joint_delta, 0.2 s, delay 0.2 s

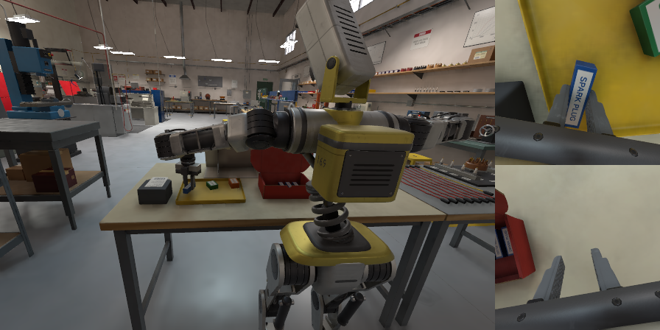R joints 96 73 -96 125 75 -77 54, 422 -285 202, 34 0 -94, 0 -100 0, 39. L joints 49 68 -60 74 78 -77 -13, 435 492 43, 0 0 -100, -29 -96 0, 23. Torso joints 442. Base. Camera -512 311 485, 94 -10 -32, -9 -99 5

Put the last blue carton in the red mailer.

R500499500500500500500500 L540526525566506425554490 B500500500
